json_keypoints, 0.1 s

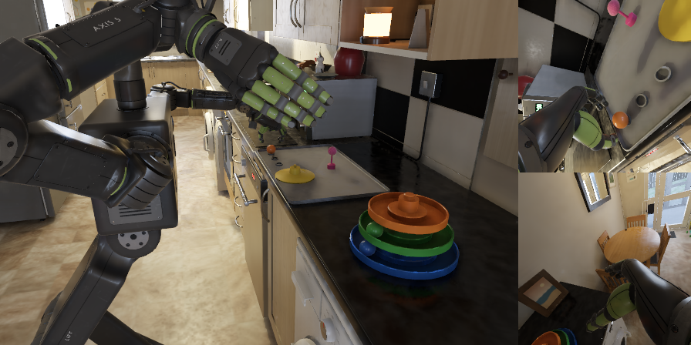R 292 -376 433, 79 6 -61, 8 -100 1, 96, tips 15 -12 123, 21 106 124, 4 106 125, -13 107 122, -28 104 102. L 473 588 69, 7 47 -88, -100 9 -3, 58, tips 15 -10 124, 24 -83 125, 6 -83 125, -10 -40 66, -21 -39 60. Base. Camera 128 -881 528, 18 91 -37, 98 -20 -1
{"right": {"points": [197.1, -383.6, 505.3, 287.5, -318.3, 432.3, 297.1, -433.9, 433.0], "thumb": [14.9, -11.9, 123.1], "index": [21.1, 105.6, 124.2], "middle": [3.9, 106.2, 125.3], "ring": [-12.6, 106.7, 121.6], "little": [-28.2, 104.4, 102.2]}, "left": {"points": [465.0, 531.8, 174.9, 434.7, 591.8, 68.2, 512.0, 585.1, 70.6], "thumb": [15.1, -10.4, 124.4], "index": [23.8, -82.9, 125.3], "middle": [6.5, -83.0, 125.4], "ring": [-9.8, -40.3, 66.1], "little": [-21.1, -38.8, 59.8]}, "base": [0.0, 0.0, 0.000]}

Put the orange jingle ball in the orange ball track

{"right": {"points": [197.1, -383.5, 505.3, 287.5, -318.2, 432.3, 297.1, -433.8, 432.9]}, "left": {"points": [465.8, 530.5, 175.1, 435.8, 590.5, 68.4, 512.6, 583.8, 70.9], "thumb": [15.1, -10.2, 124.5], "index": [23.8, -83.7, 125.2], "ring": [-9.9, -40.2, 65.4], "little": [-20.9, -38.7, 59.8]}, "base": [-0.1, 0.0, 0.000]}
